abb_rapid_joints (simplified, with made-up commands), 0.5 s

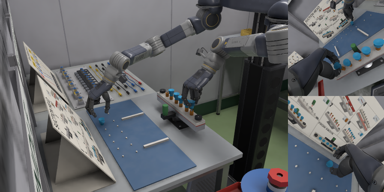R joints 17 66 -68 52 37 -59 36, 703 -128 64, 0 0 -100, 100 0 0, 38, tips 15 20 125, 24 73 126, 7 73 125, -10 40 66, -21 39 60. L joints 36 97 -106 130 47 -79 104, 384 96 134, 0 -1 -100, -100 1 0, 18, tips 15 -30 124, 24 -63 126, 7 -63 125, -10 -43 56, -22 -42 51. Torso joints 621. Base. Camera 946 848 625, -38 -81 -45, -90 44 -3
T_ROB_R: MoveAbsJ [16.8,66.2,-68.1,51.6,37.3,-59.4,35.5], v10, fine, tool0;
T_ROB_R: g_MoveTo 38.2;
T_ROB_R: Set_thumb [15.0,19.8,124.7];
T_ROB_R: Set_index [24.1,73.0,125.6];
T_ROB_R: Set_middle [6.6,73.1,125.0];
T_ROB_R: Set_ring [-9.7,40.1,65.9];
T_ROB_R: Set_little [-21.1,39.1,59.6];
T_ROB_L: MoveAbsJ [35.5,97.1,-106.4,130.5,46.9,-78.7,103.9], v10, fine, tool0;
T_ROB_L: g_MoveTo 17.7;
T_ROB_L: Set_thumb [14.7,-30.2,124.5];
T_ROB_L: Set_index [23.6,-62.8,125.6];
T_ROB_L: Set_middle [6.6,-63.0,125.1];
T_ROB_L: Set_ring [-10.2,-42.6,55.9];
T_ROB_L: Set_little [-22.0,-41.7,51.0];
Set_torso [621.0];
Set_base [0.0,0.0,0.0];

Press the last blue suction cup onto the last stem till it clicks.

T_ROB_R: MoveAbsJ [16.8,66.0,-68.2,51.9,36.9,-59.5,35.9], v10, fine, tool0;
T_ROB_R: g_MoveTo 38.4;
T_ROB_R: Set_thumb [14.9,19.9,124.7];
T_ROB_R: Set_ring [-9.7,40.1,65.6];
T_ROB_R: Set_little [-21.6,39.0,58.8];
T_ROB_L: MoveAbsJ [35.5,96.9,-106.6,130.5,46.6,-78.7,104.0], v10, fine, tool0;
T_ROB_L: g_MoveTo 2.9;
T_ROB_L: Set_thumb [15.9,-41.2,121.6];
T_ROB_L: Set_index [22.9,-57.6,123.6];
T_ROB_L: Set_middle [6.4,-58.3,123.4];
T_ROB_L: Set_ring [-10.3,-42.8,55.5];
T_ROB_L: Set_little [-21.6,-41.7,51.1];
Set_base [-0.1,-0.1,0.0];
